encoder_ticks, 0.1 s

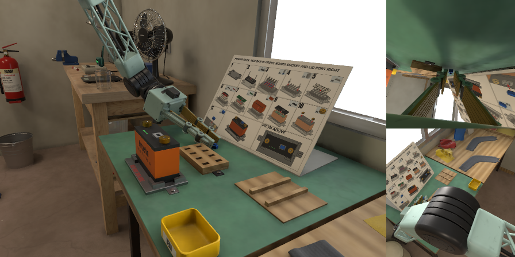R joints -11 68 85 -91 61 150, 1023 -116 26, 39 -82 -42, 90 43 0, 22. Torso joints 155. Camera 620 -736 325, 46 82 -34, 88 -48 2
1928,2821,3010,1016,2745,3750,22,155

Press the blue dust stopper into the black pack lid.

1928,2821,3010,1015,2745,3751,7,155
